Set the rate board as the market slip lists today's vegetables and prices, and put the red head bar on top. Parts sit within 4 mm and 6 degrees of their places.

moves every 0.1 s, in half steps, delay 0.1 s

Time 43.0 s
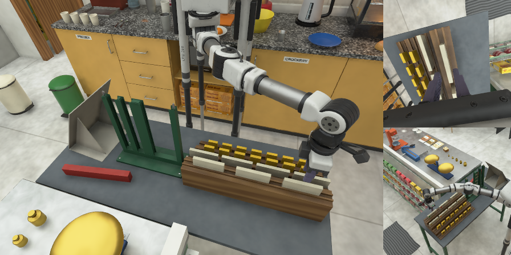C545 R573652345500600500466500406026e521599418

R500524500
R500514500
hold
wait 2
R500502500
R500506500
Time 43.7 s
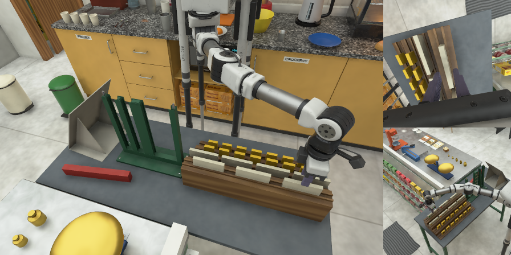C545 R573656345500600500466500406026e520602418

R499514498
R499522498
R497532499
R498538501
R500536500
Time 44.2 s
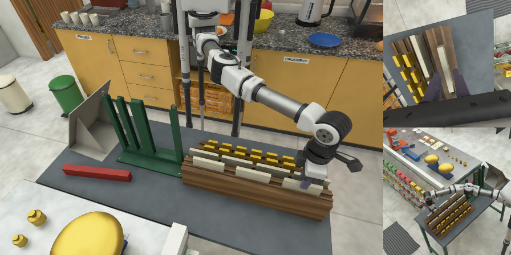C545 R573661344500600500466500406026e520604418

R502528499
R502518499
R500510500
R500504500
hold
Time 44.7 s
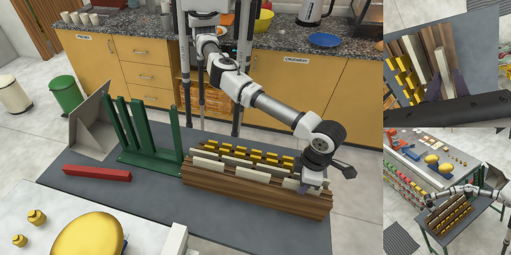C545 R573667344500600500466500406026e519607417

R500500500500500500474
hold
hold
hold
hold
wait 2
